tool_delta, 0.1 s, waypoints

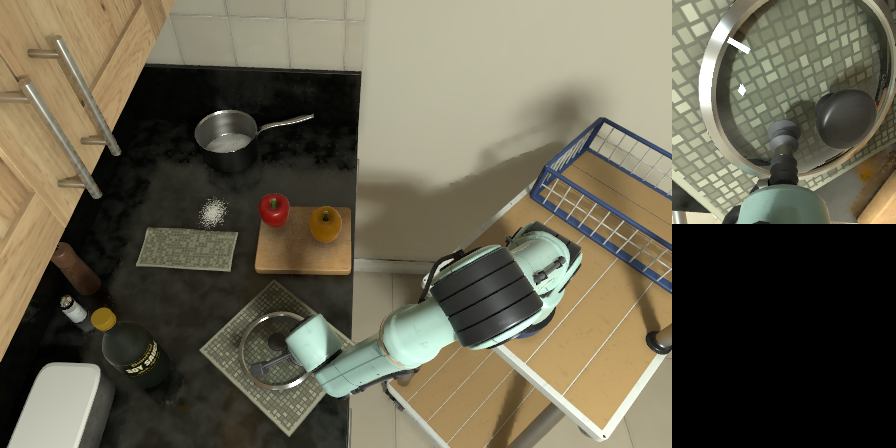R -88 977 355, -27 94 21, -62 -33 71, 0. Camera 1010, 1 81 59, 100 -1 0

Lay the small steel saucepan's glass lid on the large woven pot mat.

R500500502501500500540
